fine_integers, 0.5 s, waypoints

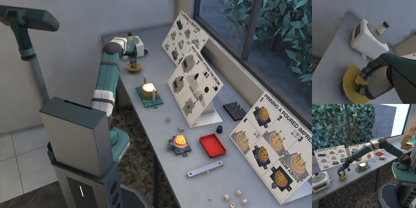R 752 189 845, 4 -3 -100, 95 30 3, 18, tips 15 32 124, 22 64 125, 4 65 125. Base. Camera -711 -591 1940, 70 29 -66, 39 -92 0
75215,18918,84544,18358,24888,-26,1797,1497,3174,12370,2152,6412,12487,445,6528,12513,0,0,0

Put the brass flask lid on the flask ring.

72989,16697,91919,18614,24673,-46,290,1814,6071,11099,2021,4356,11691,473,5333,12017,0,0,0
